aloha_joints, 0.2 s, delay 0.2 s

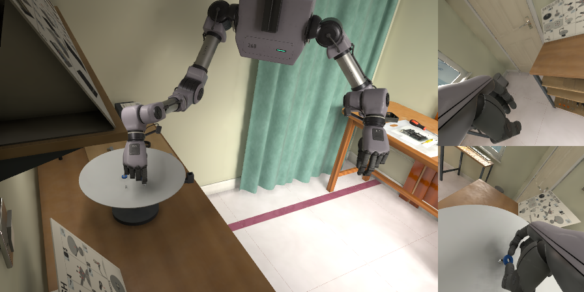R joints 32 7 66 27 -68 -36, 639 -273 159, 0 0 -100, 86 51 0, 5, tips 16 31 108, 22 58 110, 5 44 67, -12 41 60, -27 39 54. L joints -1 43 124 27 -82 33, 461 419 307, 0 0 -100, -98 -20 0, 23, tips 15 -28 124, 22 -66 125, 5 -66 125, -11 -40 66, -27 -38 60. Torso joints 630. Base. Camera 1451 218 857, -83 -23 -50, -32 94 9
[-0.024, 0.748, 2.166, 0.466, -1.433, 0.574, 0.24, 0.015, -0.028, 0.124, 0.022, -0.066, 0.125, 0.005, -0.066, 0.125, -0.011, -0.040, 0.066, -0.027, -0.038, 0.060, 0.560, 0.116, 1.160, 0.466, -1.187, -0.630, 0.06, 0.016, 0.031, 0.108, 0.022, 0.058, 0.110, 0.005, 0.044, 0.067, -0.012, 0.041, 0.060, -0.027, 0.039, 0.054, 0.630, 0.000, 0.000, 0.000]

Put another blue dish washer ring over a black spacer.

[-0.024, 0.748, 2.166, 0.466, -1.433, 0.574, 0.24, 0.015, -0.028, 0.124, 0.022, -0.066, 0.125, 0.005, -0.065, 0.125, -0.012, -0.040, 0.066, -0.027, -0.038, 0.060, 0.558, 0.062, 1.158, 0.316, -1.196, -0.619, 0.00, 0.017, 0.034, 0.107, 0.022, 0.055, 0.108, 0.005, 0.044, 0.068, -0.011, 0.041, 0.060, -0.027, 0.039, 0.054, 0.630, 0.000, 0.000, 0.000]
